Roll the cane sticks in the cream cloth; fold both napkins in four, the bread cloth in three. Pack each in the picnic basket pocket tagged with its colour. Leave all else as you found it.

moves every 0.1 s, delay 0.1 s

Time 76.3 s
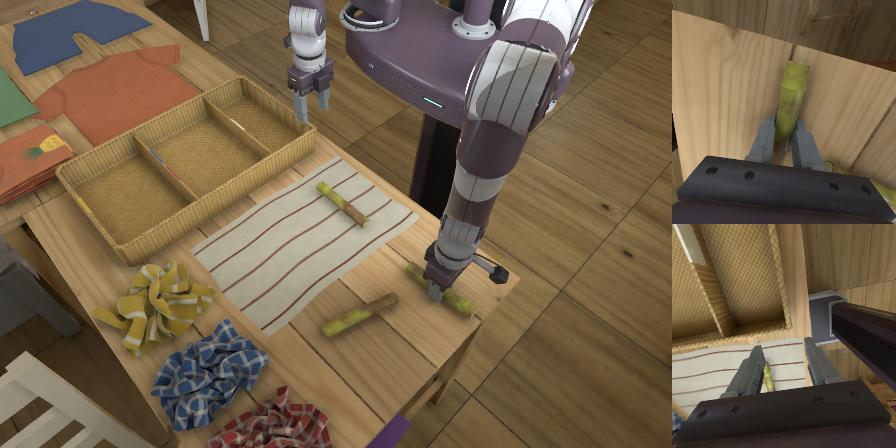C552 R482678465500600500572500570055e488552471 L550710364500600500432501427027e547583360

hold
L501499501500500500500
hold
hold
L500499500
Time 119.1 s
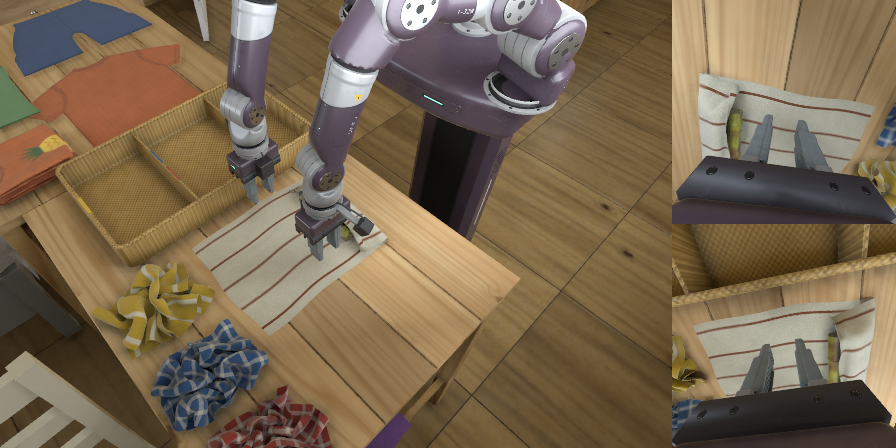C552 R455691413500600500571500570032e475572439 L491692377501600500428501431032e517571390

R496500498 L502500511500500500514
R492500495 L502500519
R488501493 L502501526500500500515
R485502491 L502501532
R483502489 L502501537500500500515
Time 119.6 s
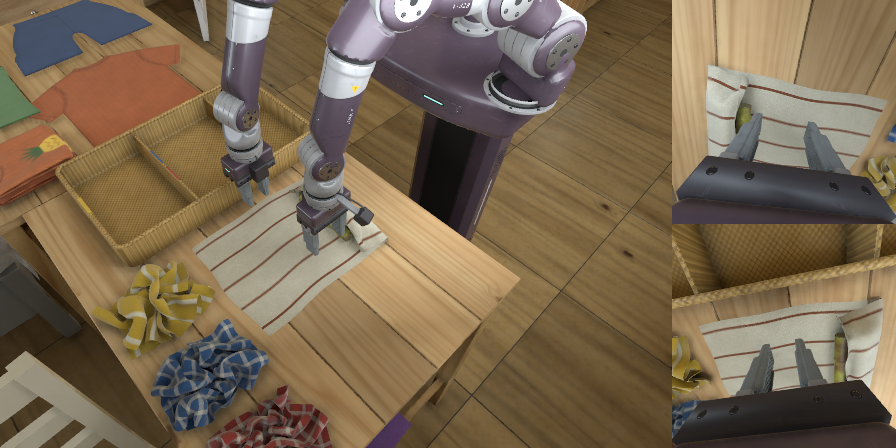C552 R452692411500600500571500570032e474574439 L491692384501600500428500431061e516570395

R483502489 L502502538
R482502488 L504503538500501500512
R482502488 L504503537
R483502489 L503504534501500501505
R484502489 L504507529
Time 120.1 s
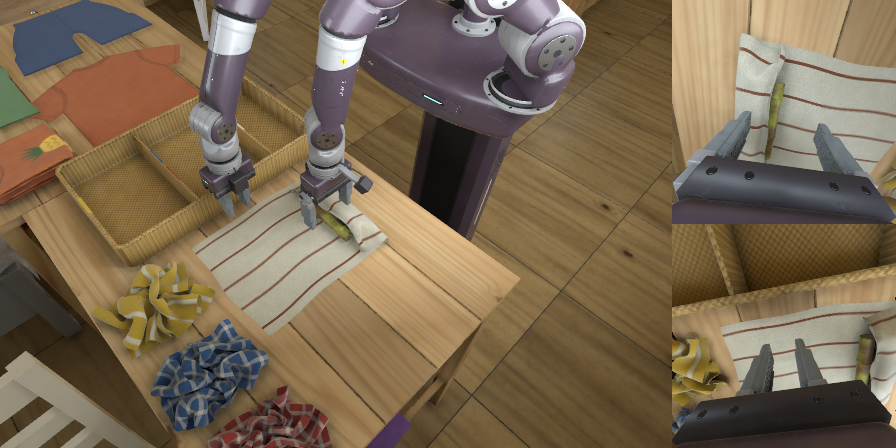C552 R442693404501600500571499570032e469581437 L492694404501600499428500431088e512569409

R486502489 L504511524
R490502491 L504513517
R493501493 L503515511
R497500496 L503515506
R499500498 L502515503
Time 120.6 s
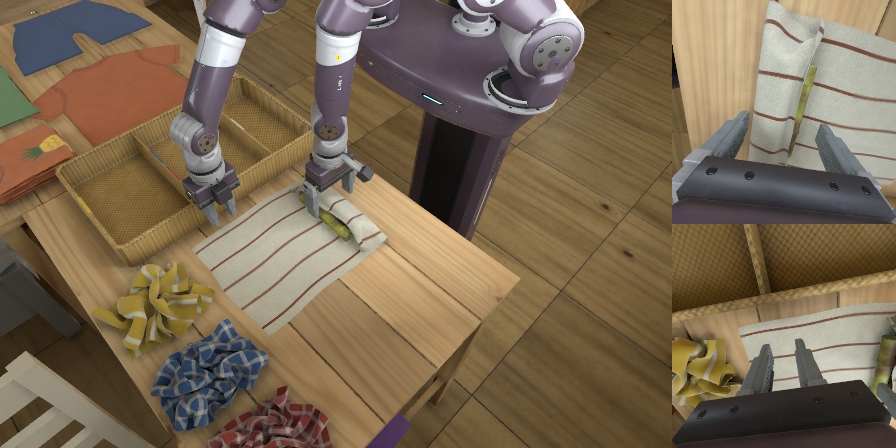C552 R435695399501600500571499570032e466587435 L493700415500600500428500431093e509574416

L501513501
L502514500
L501512500
L501510500
L502507500
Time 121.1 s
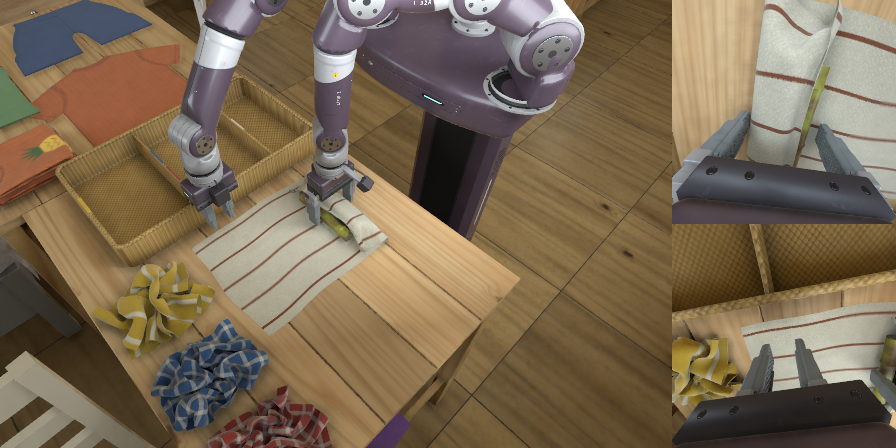C552 R434695398500600500571500570032e466587435 L493708415500600500428500431093e507582417

L501504500
L501501500
hold
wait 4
R502498500
hold
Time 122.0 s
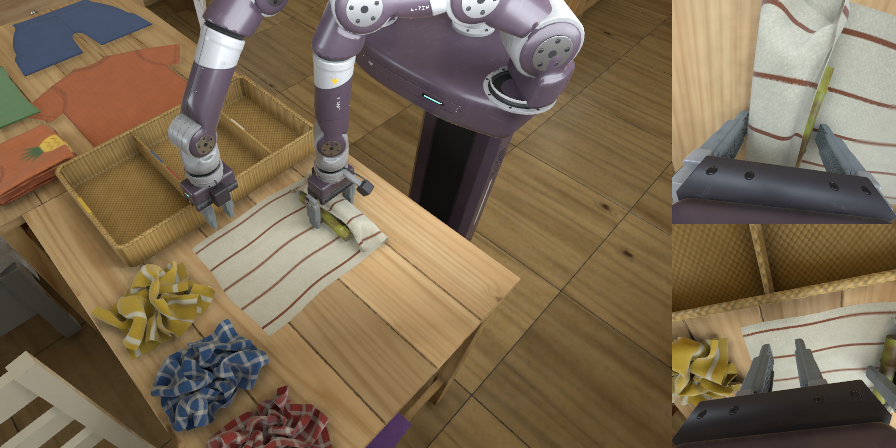C552 R435695398500600500571500570032e466587435 L493710415500600500428500431093e506584416

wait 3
L501500501
L502500501500500500494
L502499501
L502499501500500500493
L502499501
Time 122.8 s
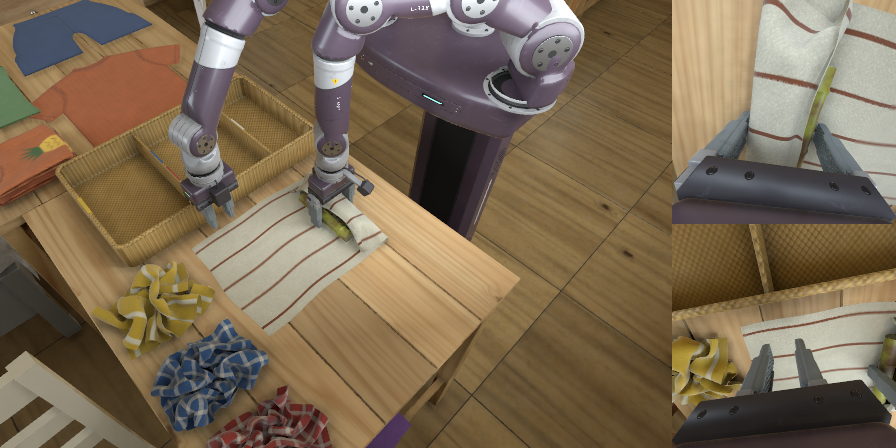C552 R435695398500600500571500570032e466587435 L494710416500600500428500431087e506584417

L502499501500500500495
L502499502
L502499502500500500495
L503499501
L502500501500500500495
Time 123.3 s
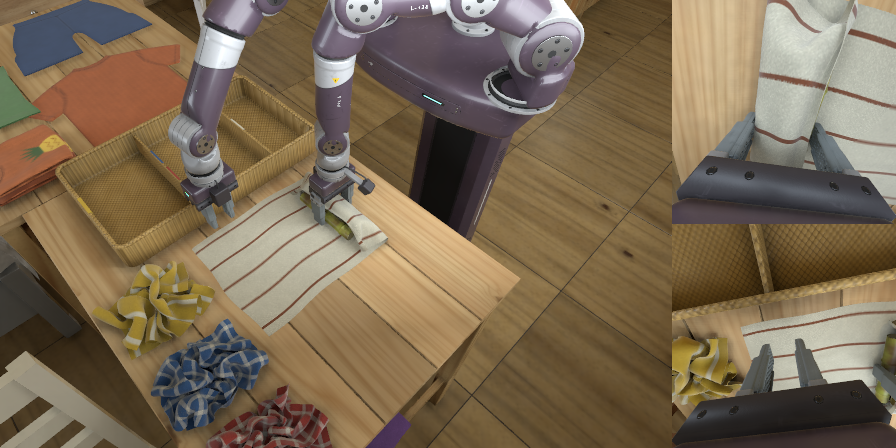C552 R435695398500600500571500570032e466587435 L494710416500600500428500431073e506584417

L502499501
L502499501500500500495
L502499501
L502499501500500500495
L503499502
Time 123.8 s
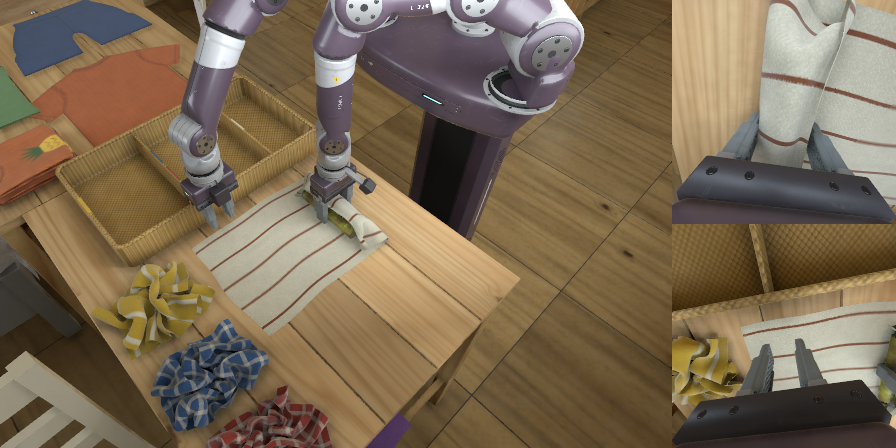C552 R435695398500600500571500570032e466587435 L495710417500600500428500431064e506584417

hold
hold
L501499500500500500497
hold
L501500501
